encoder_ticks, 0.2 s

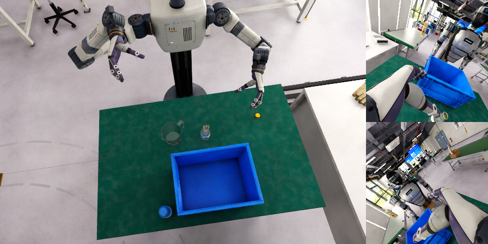R joints 91 61 -35 130 -120 91 -47, 490 -226 671, 71 66 -24, 67 -74 -4, 96, tips 15 -12 123, 21 106 124, 4 106 125, -13 107 122, -28 104 102. L joints 20 49 3 125 56 -69 83, 552 260 384, 39 -76 -52, -87 -49 6, 94, tips 15 7 125, 21 -102 125, 4 -101 125, -13 -102 122, -28 -101 104. Torso joints 805. Camera 1042 -60 1350, -39 0 -92, 13 99 -6
3088,2742,1647,3524,678,3080,1514,96,15,-12,123,21,106,124,4,106,125,-13,107,122,-28,104,102,2274,2608,2077,3471,2680,1268,2992,94,15,7,125,21,-102,125,4,-101,125,-13,-102,122,-28,-101,104,805

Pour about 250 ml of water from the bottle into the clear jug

3088,2743,1648,3524,679,3079,1514,96,15,-12,123,21,106,124,4,106,125,-13,107,122,-28,104,102,2279,2584,1991,3435,2652,1307,2909,94,15,8,124,21,-101,125,4,-101,125,-13,-102,122,-28,-101,104,805
